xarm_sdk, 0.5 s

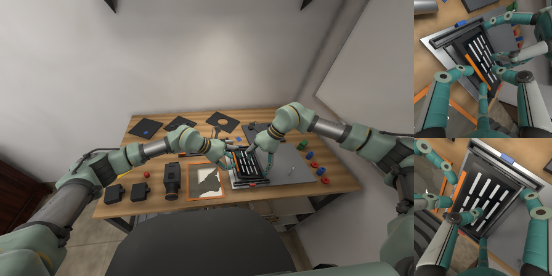R 474 -240 837, 0 35 -94, 0 -94 -35, 96, tips 0 -8 146, 69 40 147, -68 40 146. L 472 -159 847, 1 -78 -62, 1 -62 78, 36, tips 0 26 147, 23 -16 147, -22 -12 146. Base. Head -6 46. Camera 105 -8 1367, 69 -7 -72, -10 -100 0
right.set_servo_cartesian([474.4, -239.7, 836.7, -159.5, -0.2, 0.0])
right.set_gripper_position(572)
right.move_thumb(0.0, -8.4, 146.4)
right.move_index(68.7, 40.0, 146.6)
right.move_middle(-68.5, 40.3, 145.8)
left.set_servo_cartesian([472.4, -159.5, 846.6, 128.4, 0.3, 0.8])
left.set_gripper_position(217)
left.move_thumb(0.0, 25.9, 146.8)
left.move_index(22.6, -15.5, 146.9)
left.move_middle(-21.8, -12.2, 146.3)
base.move(0.0, 0.0, 0.0)
head.move(-5.7, 45.8)

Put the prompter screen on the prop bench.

right.set_servo_cartesian([471.2, -229.4, 836.6, -158.1, 0.0, 0.0])
right.set_gripper_position(558)
right.move_thumb(0.0, -8.2, 146.4)
right.move_index(67.8, 40.0, 146.6)
right.move_middle(-66.4, 39.2, 146.7)
left.set_servo_cartesian([471.3, -165.2, 846.3, 128.0, 0.1, 0.3])
left.set_gripper_position(216)
left.move_thumb(0.0, 26.0, 146.8)
left.move_index(22.6, -11.3, 146.6)
left.move_middle(-23.0, -13.2, 147.0)
base.move(0.0, 0.1, 0.0)
head.move(-5.7, 45.6)
